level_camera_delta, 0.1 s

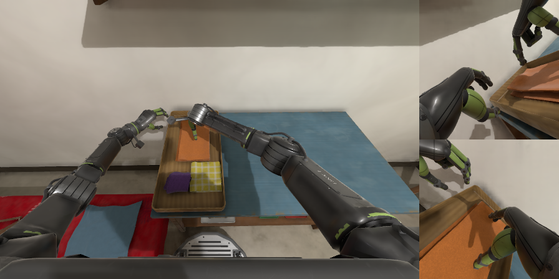R -77 562 514, -2 100 6, -21 -6 98, 96, tips 15 -11 123, 24 105 125, 6 105 126, -10 40 66, -22 39 59. L -239 569 571, 44 70 56, -43 71 -55, 50, tips 15 -15 125, 24 -79 125, 6 -79 125, -10 -40 67, -22 -39 59. Base. Head 0 51. Camera 1411, 0 78 62, 100 0 0

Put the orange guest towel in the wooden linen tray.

R489502496494505497500t500498500i500501500m500501500r500500500l500500500 L500500500500500500499t500500500i500500500m500501500r500500500l500500500 B500500500 E500499
